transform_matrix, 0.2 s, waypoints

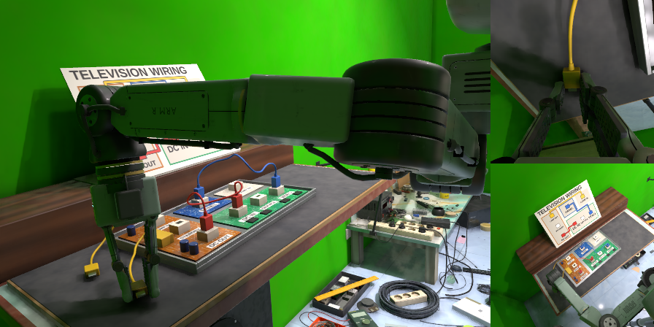R 554 413 40, -16 11 -98, -48 -88 -2, 21. Base. Camera 141 698 308, 58 -79 -22, -81 -58 -8
matrix: 0.863 -0.481 -0.155 0.554 -0.469 -0.876 0.108 0.413 -0.188 -0.020 -0.982 0.040; gripper: 0.021
base: 0.000 0.000 0.000

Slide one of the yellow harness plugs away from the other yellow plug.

matrix: 0.865 -0.476 -0.160 0.553 -0.464 -0.879 0.108 0.413 -0.192 -0.019 -0.981 0.035; gripper: 0.038
